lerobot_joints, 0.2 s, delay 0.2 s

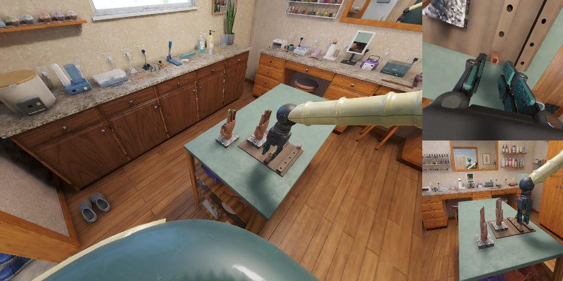R joints 114 7 54 99 -67 -55 -97, 677 142 96, 0 3 -100, -11 -99 -3, 34. Torso joints 654. Base. Camera 112 52 684, 54 45 -72, 64 -77 0
{"j1.pos": 114.5, "j2.pos": 7.1, "j3.pos": 54.4, "j4.pos": 99.0, "j5.pos": -66.5, "j6.pos": -55.1, "j7.pos": -97.0, "grip.pos": 31, "t1.pos": 654.0, "forward.pos": 0.0, "left.pos": 0.0, "turn_left.pos": 0.0}

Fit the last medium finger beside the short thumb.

{"j1.pos": 113.1, "j2.pos": 6.1, "j3.pos": 52.9, "j4.pos": 98.4, "j5.pos": -67.4, "j6.pos": -53.3, "j7.pos": -96.1, "grip.pos": 31, "t1.pos": 654.0, "forward.pos": 0.1, "left.pos": 0.0, "turn_left.pos": 0.0}
